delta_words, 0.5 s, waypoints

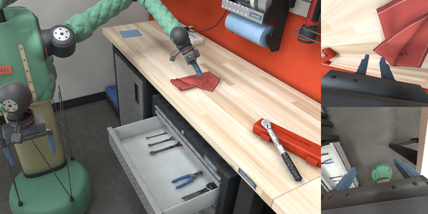R -391 635 670, 0 100 0, -89 0 -45, 110. L 202 691 1328, 50 84 -23, 10 20 97, 32. Camera 1139, 0 56 83, 100 -1 0

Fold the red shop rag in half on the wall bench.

R right 1 away 1 tipaway 0 L right 64 down 38 near 32 tipaway 11 cw 13 tipright 3 open 4
